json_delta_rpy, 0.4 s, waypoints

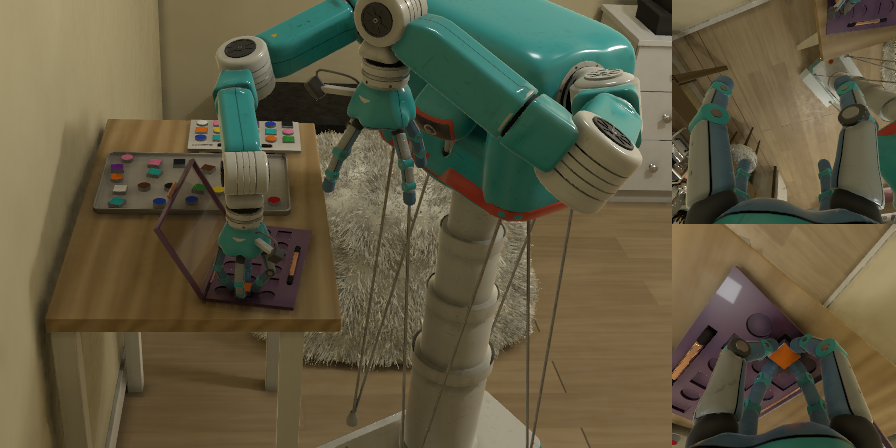R 478 -32 23, 0 0 -100, 80 -61 0, 23, tips 0 -18 123, 19 0 123, 0 19 123, -18 0 123. L 432 243 359, 0 0 -100, 0 -100 0, 126, tips 0 73 123, 73 0 123, 0 -73 123, -73 0 123. Base. Camera 1069 1075 911, -49 -70 -52, -84 54 6

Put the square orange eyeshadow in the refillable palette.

{"right": {"position": {"x": 0.4, "y": 1.0, "z": 0.3}, "grip": 0.19, "thumb": {"thumb_x": 0.0, "thumb_y": -1.0, "thumb_z": 0.0}, "index": {"index_x": 1.0, "index_y": 0.0, "index_z": 0.0}, "middle": {"middle_x": 0.0, "middle_y": 1.1, "middle_z": 0.0}, "ring": {"ring_x": -1.1, "ring_y": 0.0, "ring_z": 0.0}}, "left": {"rotation": {"roll": 0.0, "pitch": -0.1, "yaw": 0.0}}}
